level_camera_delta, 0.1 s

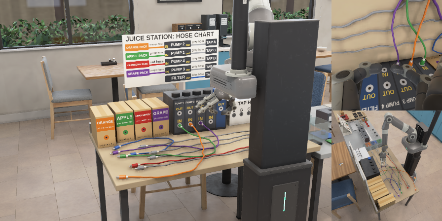R 270 576 1836, -22 96 19, -96 -18 -21, 19, tips 0 -23 157, 30 125 157, 0 19 159, -30 123 158. Base. Camera 1508, -1 29 96, 100 2 0

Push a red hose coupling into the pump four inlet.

R528487494499517498503t500500501i500500500m500503501r500501498 B500500500
